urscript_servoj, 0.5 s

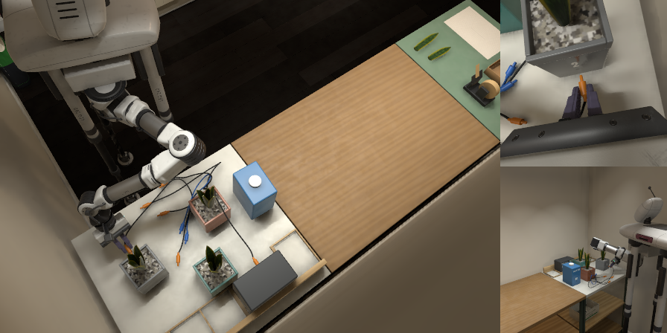R joints -39 106 105 132 118 84 -121, 677 -93 54, 50 22 -84, 40 -91 1, 13. Torso joints 662. Base. Camera 1112 162 1465, -39 16 -91, 31 95 4
servoj([-0.6873, 1.8457, 1.8277, 2.3037, 2.0569, 1.4675, -2.1192])
rq_move(226)
set_torso([0.662])
set_base([0.000, 0.000, 0.0000])

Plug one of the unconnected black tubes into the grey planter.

servoj([-0.7018, 1.8417, 1.8356, 2.2630, 2.0480, 1.4484, -2.0763])
rq_move(255)
set_base([0.000, 0.000, 0.0001])
